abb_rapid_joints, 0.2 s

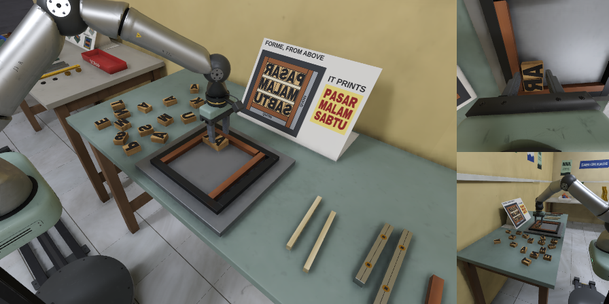R joints 3 49 -35 81 30 60 47, 597 -244 67, 0 0 -100, -100 1 0, 53. Torso joints 486. Base. Camera 113 -730 587, 55 51 -66, 67 -74 -1
MoveAbsJ [2.6,48.6,-34.7,80.9,30.0,59.7,47.0], vmax, fine, tool0;
g_MoveTo 52.7;
Set_torso [485.6];
Set_base [0.0,0.0,0.0];

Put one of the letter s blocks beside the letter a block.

MoveAbsJ [-0.2,44.7,-34.4,86.8,28.6,57.4,44.7], vmax, fine, tool0;
Set_base [0.0,-0.1,0.0];
